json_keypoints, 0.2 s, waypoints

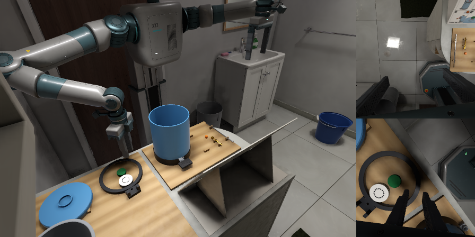R 348 -421 85, 0 1 -100, -59 81 0, 32. L 496 268 378, 0 0 -100, 1 -100 0, 128. Base. Camera 968 -635 655, -64 53 -56, 66 75 -5
{"right": {"points": [348.0, -421.8, 204.7, 363.7, -441.9, 84.6, 333.1, -399.9, 84.9]}, "left": {"points": [496.0, 267.6, 498.2, 496.2, 194.0, 377.9, 495.3, 342.0, 378.4]}, "base": [0.0, 0.0, 0.000]}

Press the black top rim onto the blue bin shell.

{"right": {"points": [347.1, -421.3, 204.0, 363.3, -441.5, 83.9, 332.7, -399.6, 84.0]}, "left": {"points": [495.5, 267.9, 498.3, 495.7, 194.1, 378.2, 494.8, 342.1, 378.5]}, "base": [0.0, 0.1, 0.000]}
